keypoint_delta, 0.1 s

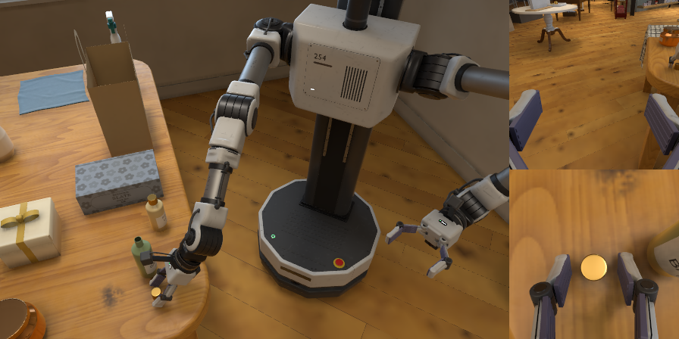R -238 898 463, -59 79 -18, -29 0 96, 46. L 329 705 446, -81 7 -59, -58 7 81, 96. Camera 919, 0 71 71, 100 -1 0

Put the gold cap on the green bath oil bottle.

R500500500500499500500500500 L500500500500501500500500500
